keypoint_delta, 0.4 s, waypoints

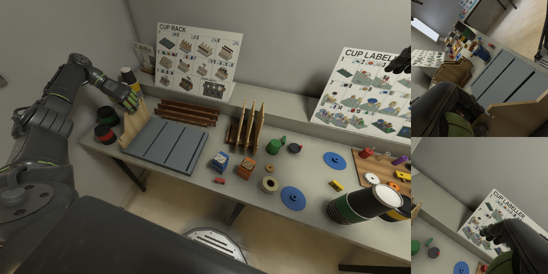R 382 172 267, 0 100 0, 34 0 94, 96, tips 15 -12 123, 21 106 124, 4 106 125, -13 107 122, -28 104 102. L -318 461 504, 22 97 10, -89 16 43, 0, tips 15 -41 123, 22 -56 125, 4 -56 124, -12 -55 123, -28 -53 109. Base. Head 20 52. Camera 605, 0 79 61, 100 0 0

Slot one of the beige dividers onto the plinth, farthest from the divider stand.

R500500499500500501500500501 L502508499499500500499500499t498472485i497524487m500507497r501506498l500500500 B500500500 E499500
